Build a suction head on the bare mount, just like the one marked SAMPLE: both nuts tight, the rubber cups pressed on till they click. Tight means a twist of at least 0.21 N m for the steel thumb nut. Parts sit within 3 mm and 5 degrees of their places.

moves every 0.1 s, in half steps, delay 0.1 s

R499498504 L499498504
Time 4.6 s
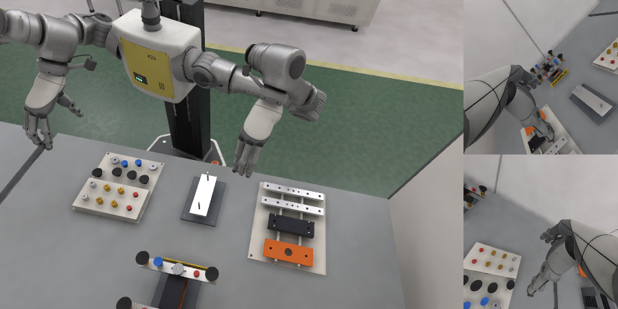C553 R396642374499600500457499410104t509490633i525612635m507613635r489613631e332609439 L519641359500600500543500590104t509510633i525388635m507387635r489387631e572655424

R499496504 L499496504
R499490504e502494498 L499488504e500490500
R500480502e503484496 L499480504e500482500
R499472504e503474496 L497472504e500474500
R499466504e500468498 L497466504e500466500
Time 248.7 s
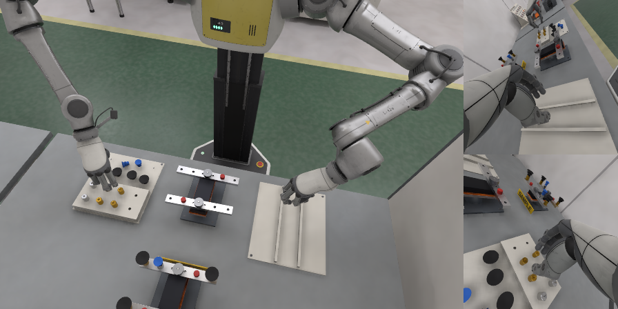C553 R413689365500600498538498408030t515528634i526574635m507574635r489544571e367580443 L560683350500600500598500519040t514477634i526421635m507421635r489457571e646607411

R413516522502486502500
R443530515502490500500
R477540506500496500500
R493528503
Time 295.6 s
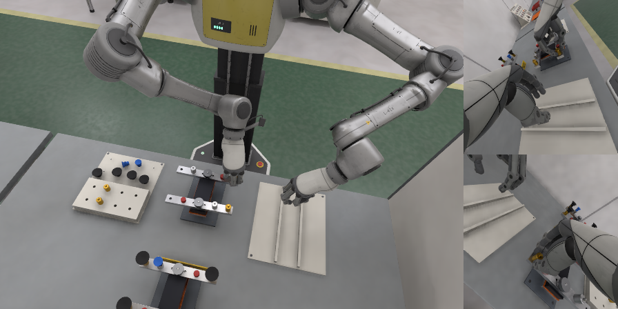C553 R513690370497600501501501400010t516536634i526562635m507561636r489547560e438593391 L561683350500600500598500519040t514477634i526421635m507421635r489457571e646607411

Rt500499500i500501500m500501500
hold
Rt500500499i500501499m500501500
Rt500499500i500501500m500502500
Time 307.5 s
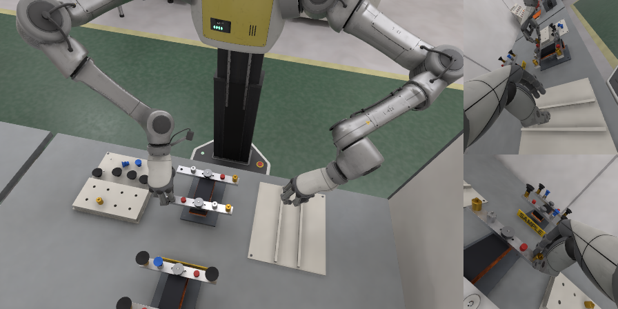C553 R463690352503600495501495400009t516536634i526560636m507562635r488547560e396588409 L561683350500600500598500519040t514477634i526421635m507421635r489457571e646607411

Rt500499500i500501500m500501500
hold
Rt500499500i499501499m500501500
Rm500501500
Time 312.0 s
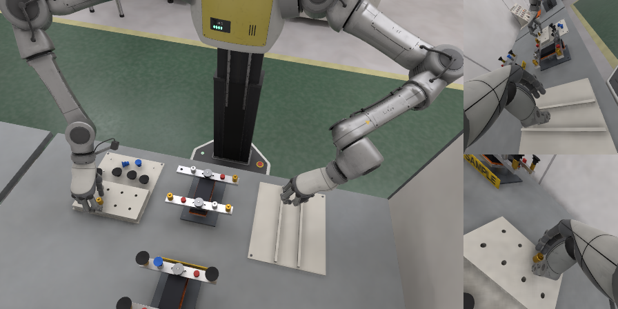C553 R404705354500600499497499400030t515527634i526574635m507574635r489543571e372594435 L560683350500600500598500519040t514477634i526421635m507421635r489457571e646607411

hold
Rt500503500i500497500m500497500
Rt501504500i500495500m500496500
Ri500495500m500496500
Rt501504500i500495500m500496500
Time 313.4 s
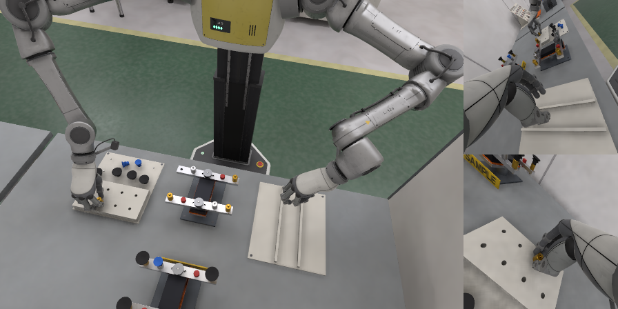C553 R404705354500600499497499400012t516535634i526562636m506564635r489543571e372594435 L560683350500600500598500519040t514477634i526421635m507421635r489457571e646607411

Rt501516495r500500497
Rt501515495i498491497m499493497r500500497
Rt501515495r500500497
Rt501515495r500500497
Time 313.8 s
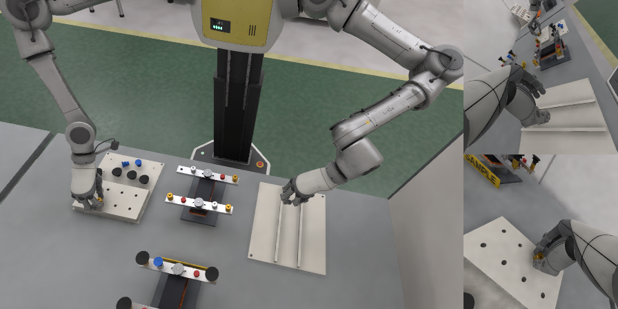C553 R404705354500600499497499400009t516537634i526562635m507563635r489543567e372594435 L560683350500600500598500519040t514477634i526421635m507421635r489457571e646607411

R500494502t501514495m500493497r500501497
R502478502t501514495r500501497
R504454503t500514495r500501497e501456494
R521440510t500515495
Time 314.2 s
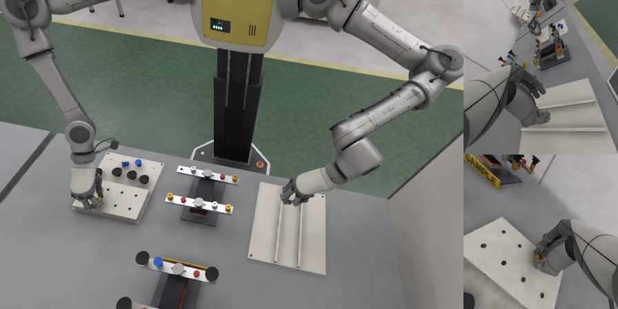C553 R404704354500600499497499400009t516537634i525562635m506563635r489544563e372592435 L560683350500600500598500519040t514477634i526421635m507421635r489457571e646607411

R551442523t500515495r500501498
R576456533500498500500t500515495r500502499
R591468538t500515495e516478476
R599474539t500515495e522484467
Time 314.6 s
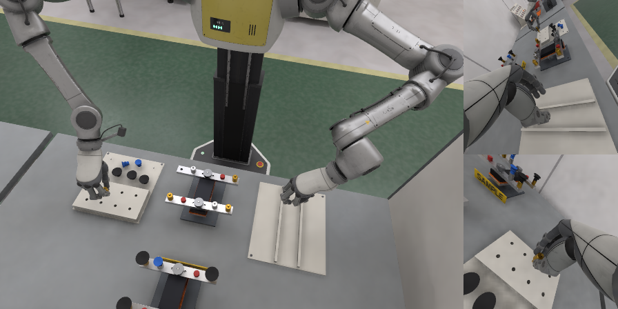C553 R414692358500600499498499400009t516537634i525562635m506563635r489546560e372583434 L560683350500600500598500519040t514477634i526421635m507421635r489457571e646607411

R599478541502498500500t500515495e529494462
R599478541t500514495e527496462
R597476541t500514495e531498459
R594474542500498500500t500514495e538500456
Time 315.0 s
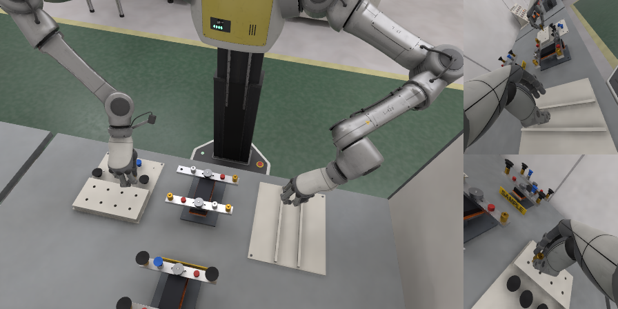C553 R436687366500600499499499400009t516537634i525562635m506563635r489547560e376580428 L560683350500600500598500518040t514477634i526421635m507421635r489457571e646607411

R592472542t499514496e540500454
R593474540502498500500t499514496e545502451
R591476540502498500500t499514496e549506449
R576488533500498500500t499515495e546512455
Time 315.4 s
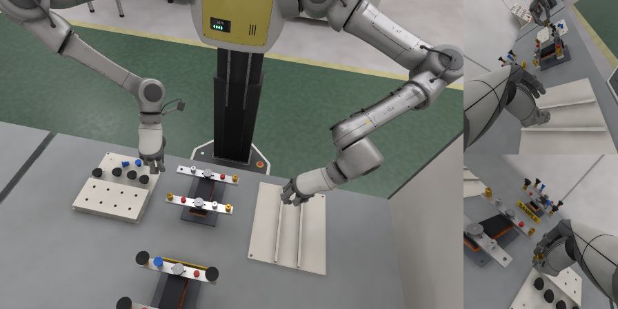C553 R456681375499600499500499400009t516537634i525561635m506563634r489547560e385581418 L560683350500600500598500518040t514477634i526421635m507421635r489457571e646607411

R551510521t499515495e539524464
R526524513t499515495
R509520506t499515495
R500512502t499515495
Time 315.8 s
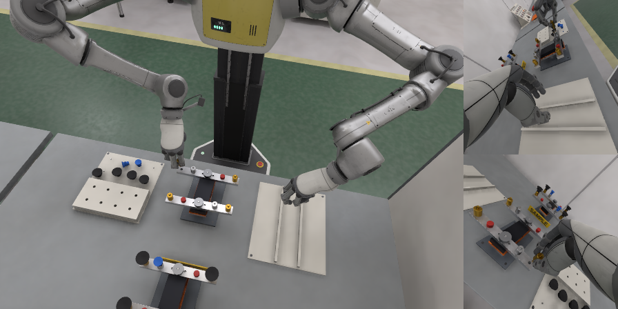C553 R469683380499600499500499400009t516537634i525561635m506563634r489547560e393585411 L561683350500600500598500519040t514477634i526421635m507421635r489457571e646607411

R498504502t499515495
R498500502t499515495
R500500502t499515495m500494498
Rt498515495
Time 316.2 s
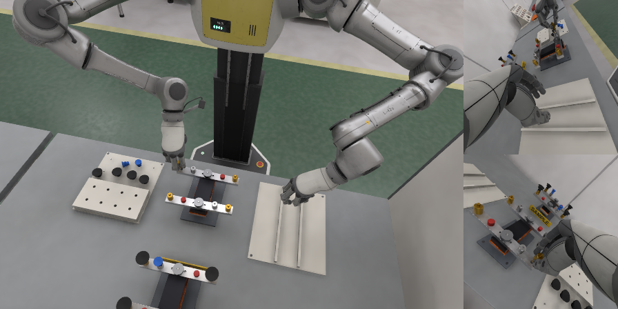C553 R469685380499600499501499400009t516537634i525561635m506563634r489547560e393587410 L560683350500600500598500518040t514477634i526421635m507421635r489457571e646607411

Rt498515495
Rt498515495
Rt498515495
Rt498515495
R495498503t498515495
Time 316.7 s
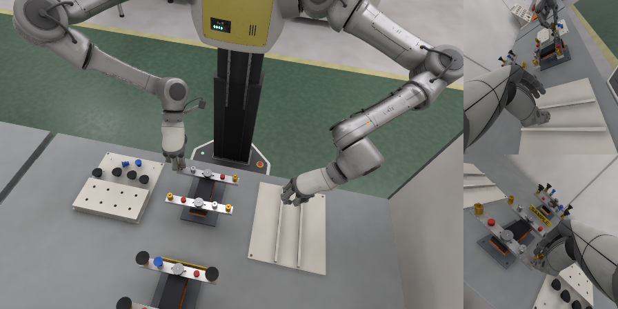C553 R469685380499600499501499400009t516537634i525562635m506563635r489547560e393587410 L561683350500600500598500519040t514477634i526421635m507421635r489457571e646607411

Rt498515495
Rt498515495
Rt498515495
Rt498515495
Rt497515495
R501500504498500500500t497515495
R501504504496500501500t497515495
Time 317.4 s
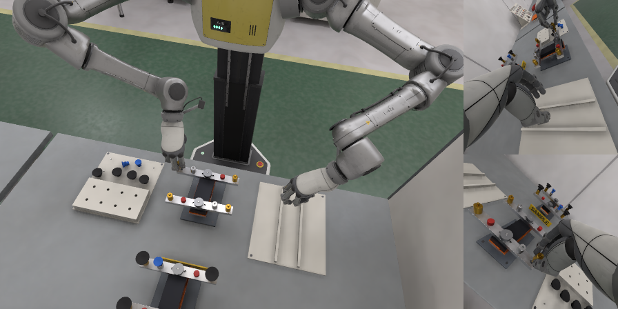C553 R469685380499600499501499400009t516537634i525562635m506563635r489547560e393587411 L561683350500600500598500519040t514477634i526421635m507421635r489457571e646607411

R499506504t497515495
R499508504t497515495
R500508502t497515495
R498506500t497515495
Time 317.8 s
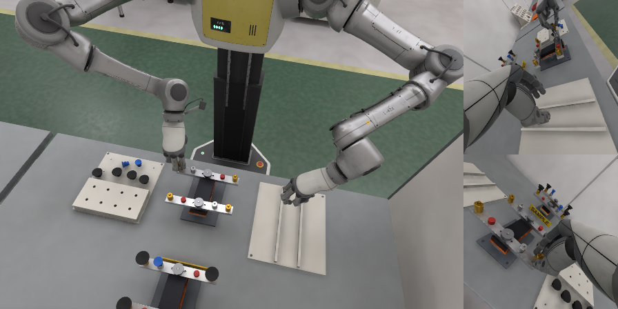C553 R469686380499600498501498400009t516537634i525562635m506563635r489547560e393589410 L561683350500600500598500519040t514477634i526421635m507421635r489457571e646607411

R498504502t497515495
Rt497515495
Rt497514495
Rt496514495
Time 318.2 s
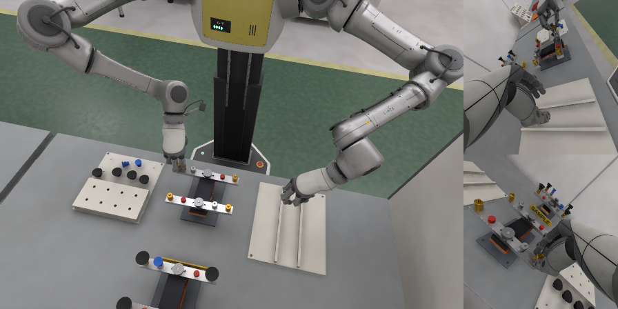C553 R469687380499600497501497400009t516537634i525562635m506563635r489547560e394591410 L561683350500600500598500519040t514477634i526421635m507421635r489457571e646607411

Rt496514495
R500504502t496514495
R500510502498500500500t496514495
R498512502t496514495e509508495
R498512502498498502500t496515495e505506497
R500506502t496515495e507508497
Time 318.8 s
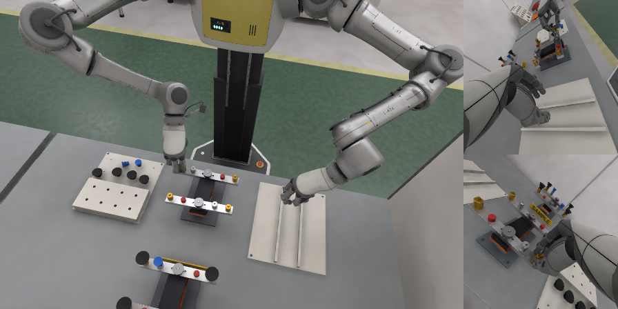C553 R469689380499600497500497400009t516537634i525561635m506563635r489547560e394592410 L561683350500600500598500519040t514477634i526421635m507421635r489457571e646607411

Rt496515495i499492497m500494497
Rt496515495
Rt496515495
Rt497511496i498494498m500495498
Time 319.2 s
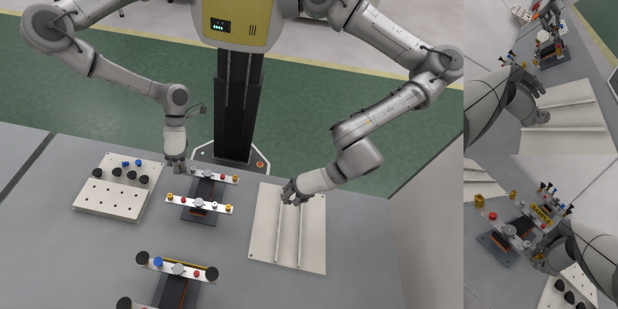C553 R469690380498600496501496400009t516537634i526561635m506562635r489547560e395593410 L561683350500600500598500519040t514477634i526421635m507421635r489457571e646607411

Rt499504499i499498499m500498499
Rt500499500i500501500m500501500
hold
Ri500501500m500501500
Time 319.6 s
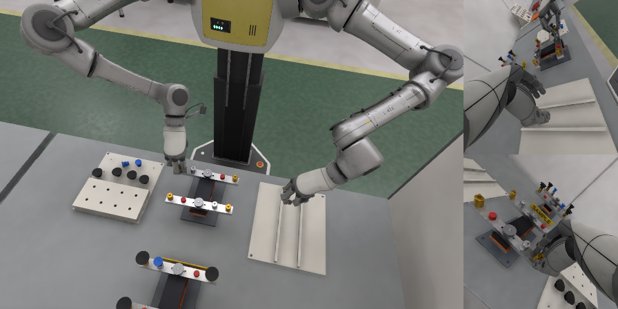C553 R469690380498600496501496400012t516535634i526562635m506564635r489547560e395593410 L561683350500600500598500519040t514477634i526421635m507421635r489457571e646607411

Rt500499500i500501500m500501500
Rt500497500i500503500m500503500
Rt499493500i500509500m500508500r500499503
Rt498490500i500512500m500511500r500499506
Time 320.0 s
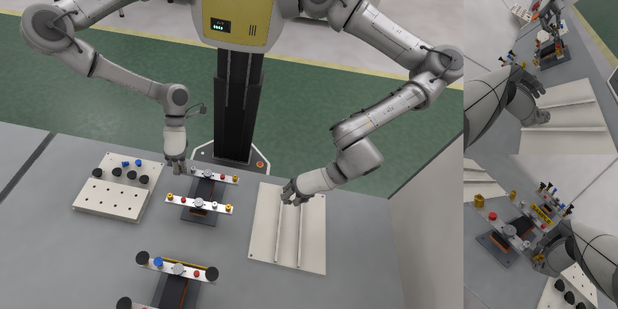C553 R469690379498600496501496400016t516533634i526565635m506566635r489547560e395593410 L561683350500600500598500519040t514477634i526421635m507421635r489457571e646607411

Rt499493500r500499506
Rt500497500r500499506
Rr500498505
R498494502
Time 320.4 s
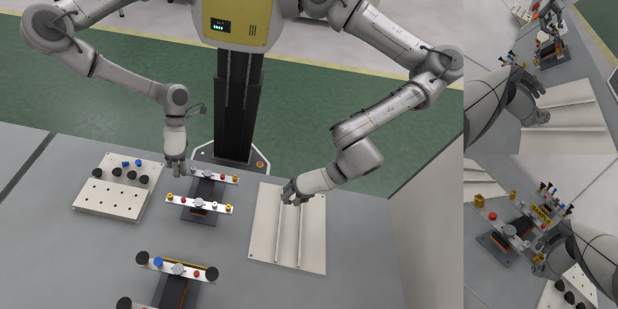C553 R469690379498600496501496400035t514525634i526575635m506576635r490544569e395593410 L561683350500600500598500519040t514477634i526421635m507421635r489457571e646607411

R495468503r500499502
R489446506500498500500
R459462517500486500500e456452535
R426492528502472498500e421466570
